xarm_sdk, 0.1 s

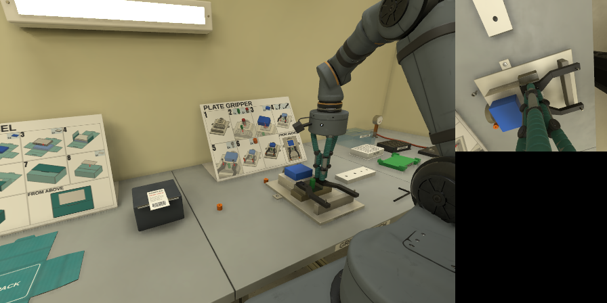R 437 -251 916, -1 0 -100, -88 -47 1, 7. Base. Camera -20 238 1222, 88 -34 -34, -38 -93 -4
arm.set_servo_cartesian([437.0, -251.4, 915.7, 179.7, 0.1, -62.1])
arm.set_gripper_position(48)
base.move(0.0, 0.0, 0.0)

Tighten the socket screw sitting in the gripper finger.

arm.set_servo_cartesian([436.2, -252.0, 914.9, 179.9, -0.1, -92.0])
arm.set_gripper_position(0)
